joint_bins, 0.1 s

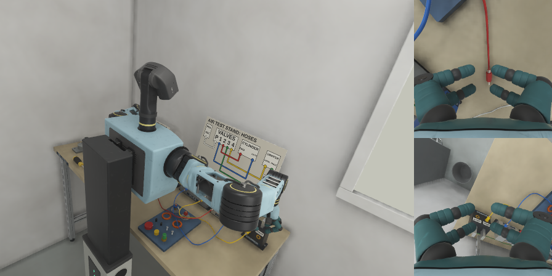R joints 58 122 -67 132 -81 76 73, 270 -449 221, 0 0 -100, -50 87 0, 22, tips 19 -19 109, 19 19 109, -19 19 109, -19 -19 109. L joints 84 47 -124 136 57 -67 68, 265 142 49, 0 -1 -100, -88 48 0, 22, tips 19 19 109, 19 -19 109, -19 -19 109, -19 19 109. Torso joints 829. Base. Camera -439 -681 856, 72 57 -39, 66 -73 15

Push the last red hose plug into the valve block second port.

128 128 128 128 128 128 128 51 128 128 128 128 128 128 128 128 128 128 128 128 127 128 128 128 126 128 129 50 128 128 128 128 128 128 128 128 128 128 128 128 128 128 128 128
